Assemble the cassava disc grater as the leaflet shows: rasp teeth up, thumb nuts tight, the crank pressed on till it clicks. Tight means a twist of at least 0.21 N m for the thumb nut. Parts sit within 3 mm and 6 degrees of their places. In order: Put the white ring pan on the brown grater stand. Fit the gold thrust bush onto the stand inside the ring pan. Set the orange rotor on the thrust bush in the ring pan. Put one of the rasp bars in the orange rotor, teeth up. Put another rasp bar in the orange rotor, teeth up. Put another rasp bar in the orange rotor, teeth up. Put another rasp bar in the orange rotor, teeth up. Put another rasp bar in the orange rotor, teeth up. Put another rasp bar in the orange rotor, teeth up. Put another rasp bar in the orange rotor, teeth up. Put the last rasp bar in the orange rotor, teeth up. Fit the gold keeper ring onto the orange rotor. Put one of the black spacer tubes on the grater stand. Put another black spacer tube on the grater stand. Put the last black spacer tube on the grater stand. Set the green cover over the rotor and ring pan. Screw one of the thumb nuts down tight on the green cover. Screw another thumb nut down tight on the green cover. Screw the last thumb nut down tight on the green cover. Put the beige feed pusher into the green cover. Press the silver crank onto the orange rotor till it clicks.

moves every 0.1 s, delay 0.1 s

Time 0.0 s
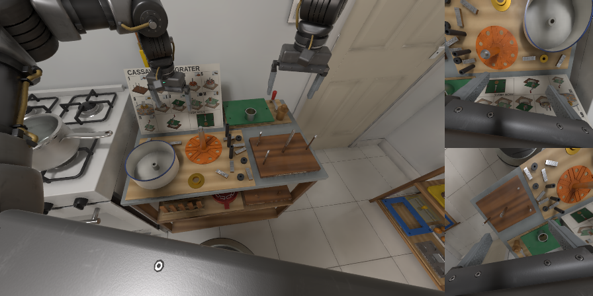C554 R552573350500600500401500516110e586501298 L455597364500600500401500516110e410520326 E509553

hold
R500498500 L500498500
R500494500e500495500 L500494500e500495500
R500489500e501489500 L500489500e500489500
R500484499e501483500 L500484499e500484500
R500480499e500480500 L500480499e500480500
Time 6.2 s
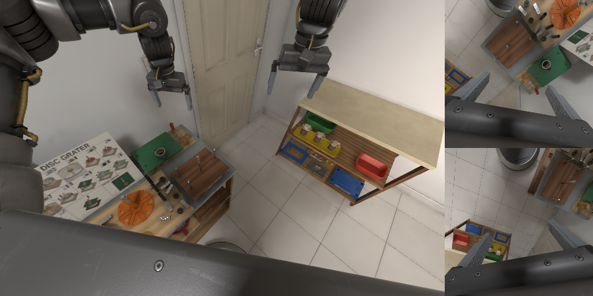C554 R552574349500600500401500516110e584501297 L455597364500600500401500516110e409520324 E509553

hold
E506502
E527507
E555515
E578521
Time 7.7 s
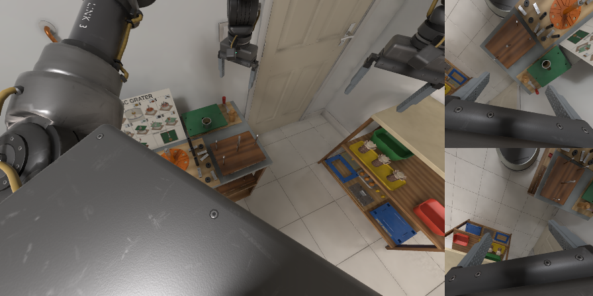C560 R597570322500600500415500553110e609498260 L513594373500600500415500553110e456517355 E532559

R530500481e514486477 L482504487500500500460e479488497
R539499475e516483471 L472516480500500500460e470488496
R543498472e519488469 L462525475500501500460e462497498
R543498472e522496472 L457530472500501500460e458510501
R541499474e521500474 L455532472499500500472e458518501
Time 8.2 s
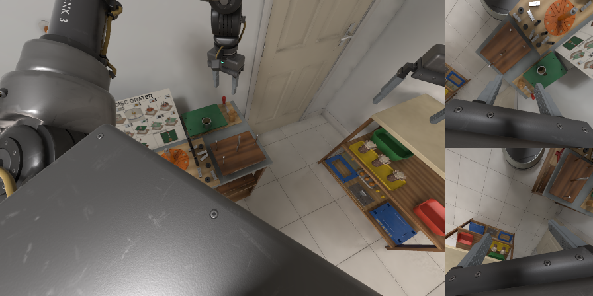C560 R616570310500600500415500553110e618492246 L498601364500600501416499554049e439515354 E532559

R539500477e518500477 L455533473499500500500e459520500
R530501482e513500483 L456532474
R521500487 L456531473
R509500493 L456531472
L455532472500501500500
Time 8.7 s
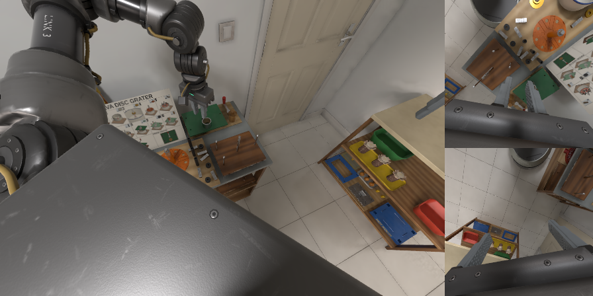C560 R632571300500600500415500553110e624493238 L474619348500600500416500554028e417528353 E532559

R499499500 L455532472
L457531472
L458532469
L459531468
L461531466500501500500
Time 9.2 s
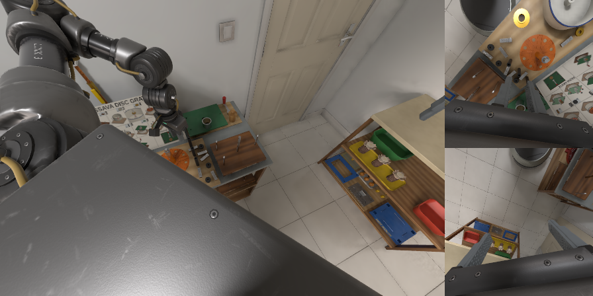C560 R632570300500600500415500553110e625493237 L451637332500600500416500555028e396543344 E532559

L462531465e463528472
L462532464e462528466
L463531463e463520464
L465530462
L467530461
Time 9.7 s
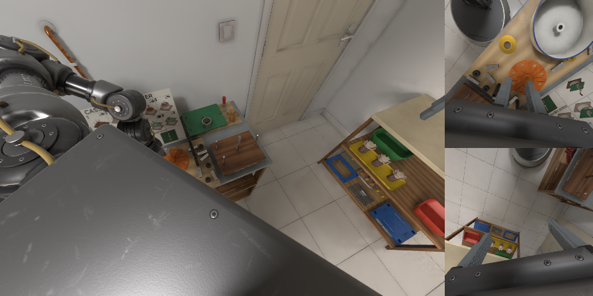C560 R632570300500600500415500553110e625492237 L431654313500600500417500555028e377555327 E532559

L469530460500501500500
L470529461
L473526465
L478522471
L487519481
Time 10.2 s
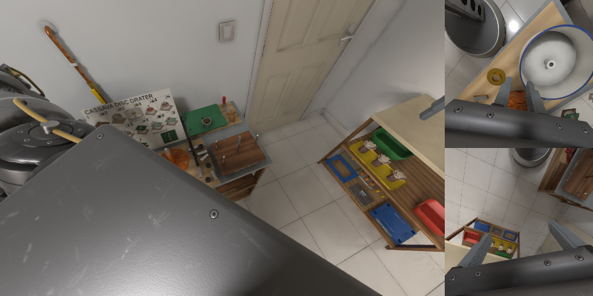C560 R632570300500600500415500553110e625492238 L414670292499600500417499556028e371557319 E532559

L495516490e504513504
L500510497e502509501
hold
hold
hold
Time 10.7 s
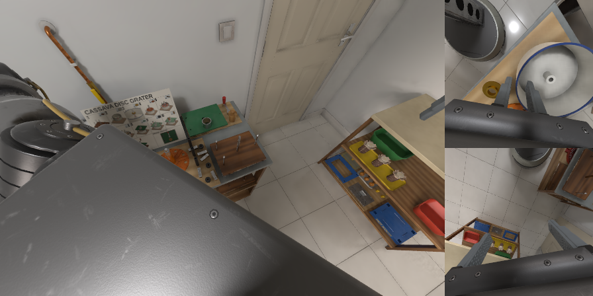C560 R632570300500600500415500553110e624492238 L412675288500600500417500556028e372561319 E532559

L501512499
L502524499e511523508
L502531500e511528505
L501531500e508526500
L500526500e506521498
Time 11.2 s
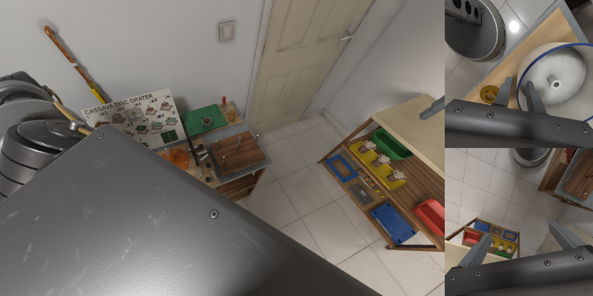C560 R632570300500600500415500553110e624492237 L412686288500600500417500556028e376572321 E532559

R500500499 L500517499500500500472
L500508500
L501502500
hold
hold
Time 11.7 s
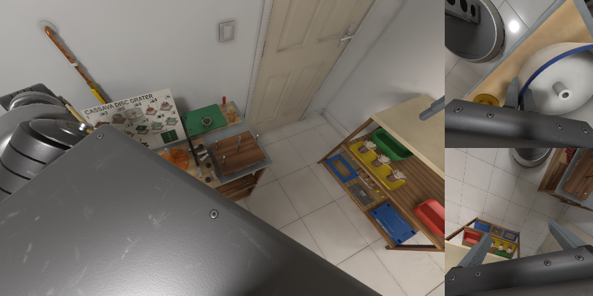C560 R632570300500600500415500553110e625493238 L412692288500600500417500556004e378576321 E532559

hold
L499498500
L500487500
L500473501
L502463507
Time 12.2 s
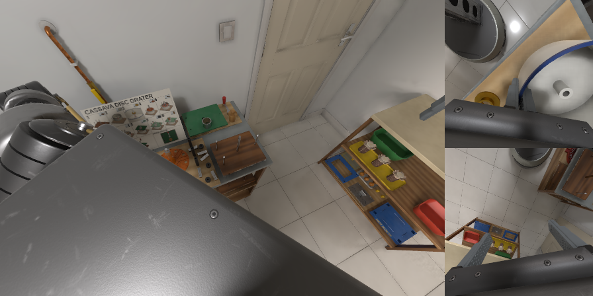C560 R632570300500600500415500553110e625493237 L413687288501600499417501556004e375571320 E532559

L505459516501501500500
L510459530501502500500
L512459542500502501500
L513459549500503501500
L512460550501503501500
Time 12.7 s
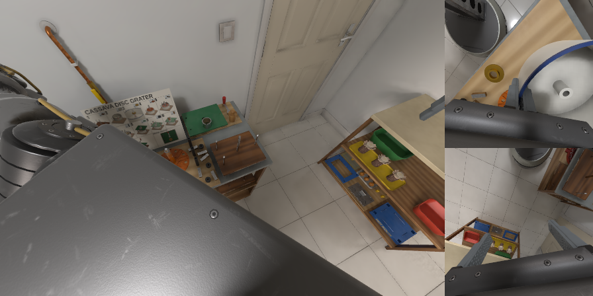C560 R632570300500600500415500553110e625493238 L418665306502600499419502559004e369552317 E532559

L514460550501503502500
L518462549501503502500
L526467548501503501500
L536475544501505501500
L547484541501506501500
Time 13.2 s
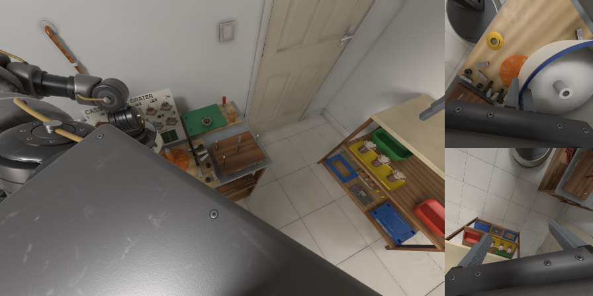C560 R632570300500600500415500553110e625493238 L430646331501600499423501563004e375553324 E532559

L554492535501507501500e547519547
L560497528501507500500e555510548
L561499522502507500500e559500545
L563499514502507501500e567490544
L564499508501506501500e573484539
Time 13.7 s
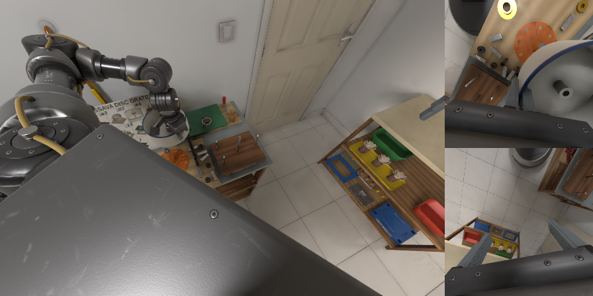C560 R632570300500600500415500553110e625492237 L461645345501600499431502572004e404556348 E532559

L563498502501505501500e576482531
L562498496502505501500e572487523
L562498491502505500500e571496515
L563497488501504500500e570500509
L563497487501504500500e570501503
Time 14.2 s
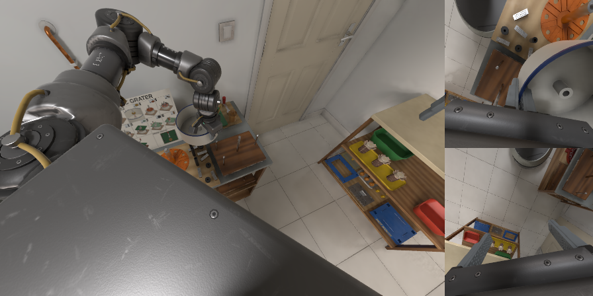C560 R632570300500600500415500553110e624492237 L495645343501600499437501578004e442551359 E532559

L563498487501504500500e569500498
L563498487501504500500
L561497489501504500500
L551498491502504500500
L539502492502503500500
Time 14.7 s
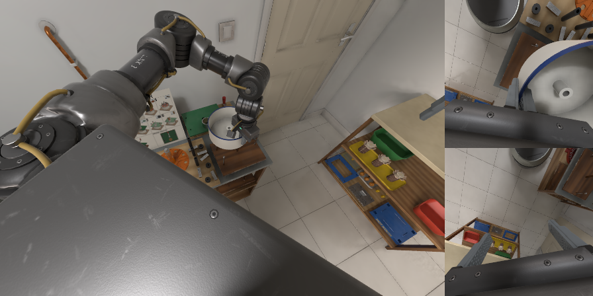C560 R632571300500600500415500553110e624493237 L527645337501600499444501583004e474552356 E532559

L523509495
L509514498
L502510500501500501500
L500503501
L499499501
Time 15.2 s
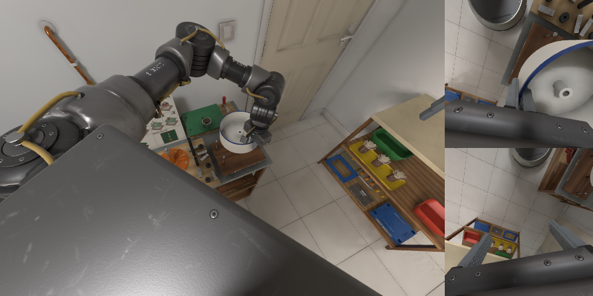C560 R632570300500600500415500553110e625493237 L535650335501600499445501583004e482556353 E532559

hold
hold
L499498500502500501500
hold
hold
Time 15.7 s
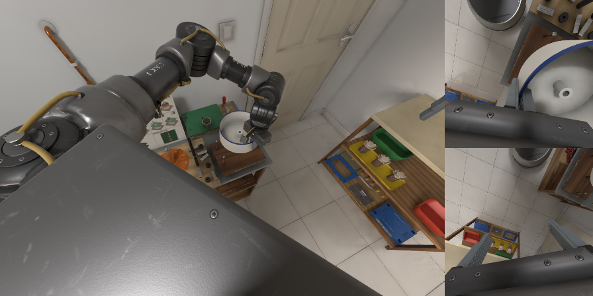C560 R632570300500600500415500553110e624493237 L534650335500600500445500583004e482556353 E532559

L501500501
L503501502
L503502502
L501503502
L500504501502500501500
